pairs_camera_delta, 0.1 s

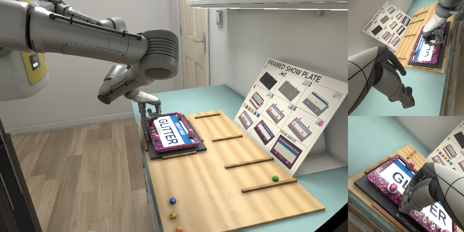R -94 23 1099, 7 92 39, 92 -21 33, 0, tips 19 45 121, 20 58 123, 7 47 76, -11 44 67. L -175 -204 1255, 6 92 39, -84 -16 52, 18, tips 16 -27 122, 17 -75 124, 7 -47 80, -11 -43 72. Base. Camera 500, -7 -92 -39

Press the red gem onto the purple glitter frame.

R: position x=+3 y=-8 z=-35 rotation rx=-0.1 ry=+0.0 rz=+0.0 grip=+10 thumb thumb_x=-2 thumb_y=-15 thumb_z=+1 index index_x=-2 index_y=+13 index_z=+1 middle middle_x=+0 middle_y=+0 middle_z=+1 ring ring_x=+0 ring_y=+0 ring_z=+4 | L: position x=+0 y=+0 z=-1 rotation rx=+0.1 ry=+0.0 rz=+0.0 grip=-1 thumb thumb_x=+0 thumb_y=+0 thumb_z=+0 index index_x=-1 index_y=+0 index_z=+0 middle middle_x=+0 middle_y=+0 middle_z=+1 ring ring_x=+0 ring_y=+0 ring_z=+0 | base forward=+0 left=+0 turn_left=+0.0
